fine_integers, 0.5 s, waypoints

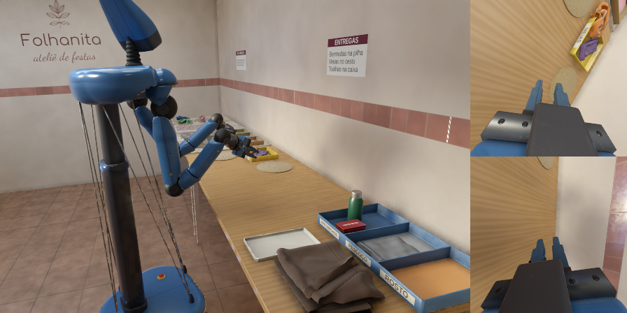R 490 -294 276, 84 12 -53, 52 8 85, 18. L 632 200 208, 52 28 -81, 81 14 57, 26. Base. Camera -394 -1609 720, 49 83 -28, 86 -51 -4
48973,-29444,27612,15053,17379,9648,1827,63219,19951,20830,17209,21787,8270,2578,0,0,0

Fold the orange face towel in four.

49009,-29393,27611,15054,17382,9637,1827,63190,19992,20778,17212,21789,8255,2578,5721,6365,1109
